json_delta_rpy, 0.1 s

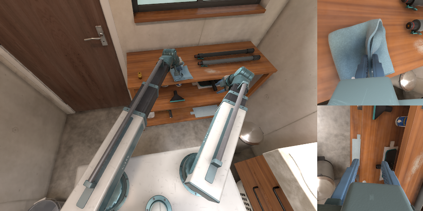R 518 -484 894, 42 0 -91, 91 0 42, 44. L 711 -269 917, 37 -45 -81, -9 -89 45, 8. Camera 30 -12 1558, 53 -8 -85, -15 -99 0

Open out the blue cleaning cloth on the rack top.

{"left": {"position": {"x": 5.4, "y": 13.0, "z": 3.3}, "rotation": {"roll": -3.0, "pitch": 3.5, "yaw": -0.9}}}
